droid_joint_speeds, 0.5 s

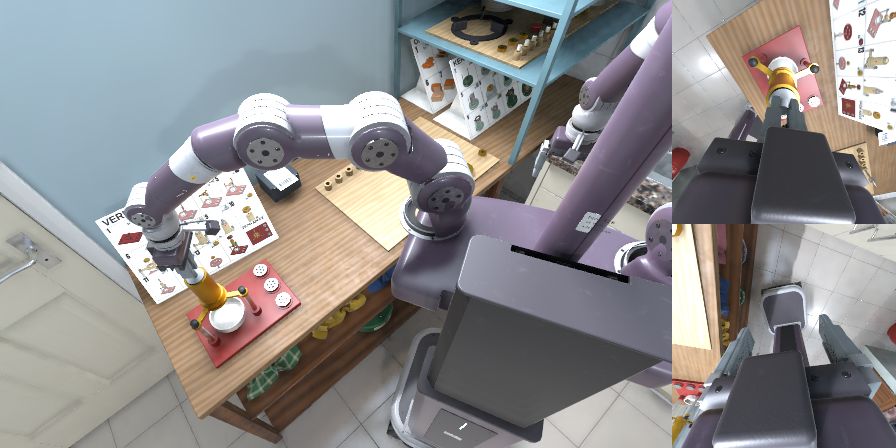R joints -24 19 26 109 0 26 24, 369 -49 264, 0 0 -100, 0 -100 0, 94. L joints 119 42 25 55 0 50 -1, -206 664 286, -6 11 -99, 88 48 0, 13. Torso joints 857. Base. Camera -397 117 948, 51 34 -79, 42 -90 -12

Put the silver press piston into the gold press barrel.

[0.00, 0.00, 0.00, 0.00, 0.00, 0.00, 0.00, 0.00, 0.00, 0.04, 0.01, -0.01, 0.00, -0.04, 0.00, 0.94, 0.000, 0.000, 0.000, 0.000]
